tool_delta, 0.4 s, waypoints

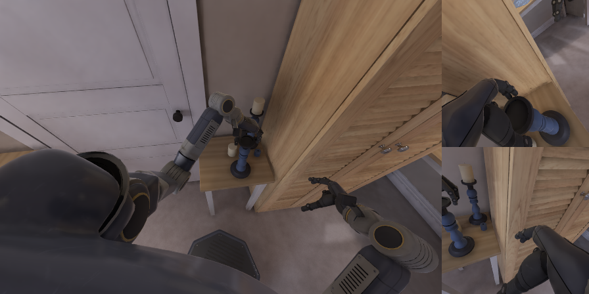R 309 511 175, -42 87 27, 54 0 84, 96, tips 15 -12 123, 23 106 124, 6 106 125, -10 40 66, -22 39 60. L 115 508 408, -1 100 0, -98 -1 -21, 80, tips 15 1 124, 24 -94 125, 6 -94 125, -10 -40 62, -22 -40 57. Base. Camera 1495, 0 80 60, 100 0 0

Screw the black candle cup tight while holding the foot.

R500501500t500500500i500500500r500500500l500500500 L500498499500500398500t500500500i500500500m500500500r500500503l500500502 B500500500
